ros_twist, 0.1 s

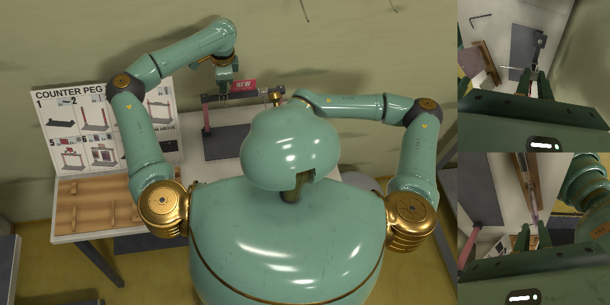R 346 5 173, -20 31 -93, -86 -51 1, 18. L 531 160 253, 0 0 -100, 98 19 0, 16. Base. Camera -277 90 1232, 51 3 -86, 6 -100 0

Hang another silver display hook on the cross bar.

right_twist: {linear: {x: 0.000, y: 0.000, z: 0.000}, angular: {x: 0.00, y: 0.00, z: 0.00}}
right_gripper: {position: 0.018}
left_twist: {linear: {x: -0.001, y: -0.001, z: -0.012}, angular: {x: 0.00, y: 0.00, z: 0.00}}
left_gripper: {position: 0.000}
cmd_vel: {linear: {x: 0.000, y: 0.000}, angular: {z: 0.00}}
